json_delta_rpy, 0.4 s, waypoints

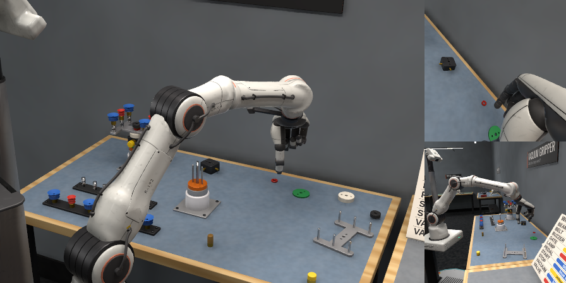R 776 149 130, -2 0 -100, 73 68 -1, 51, tips 21 16 177, 22 114 177, 9 62 106, -14 57 94, -30 55 84. Camera -455 -955 917, 60 69 -41, 76 -65 1

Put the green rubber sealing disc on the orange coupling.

{"arm": {"position": {"x": 59.7, "y": -27.1, "z": -60.5}, "rotation": {"roll": 0.0, "pitch": -0.8, "yaw": -2.1}, "grip": 0.30, "thumb": {"thumb_x": 0.1, "thumb_y": 7.5, "thumb_z": -4.3}, "index": {"index_x": 0.0, "index_y": -5.4, "index_z": -6.5}, "middle": {"middle_x": 0.0, "middle_y": -0.4, "middle_z": 0.0}, "ring": {"ring_x": -0.4, "ring_y": 0.1, "ring_z": 0.2}, "little": {"little_x": 0.9, "little_y": 0.0, "little_z": -0.4}}}
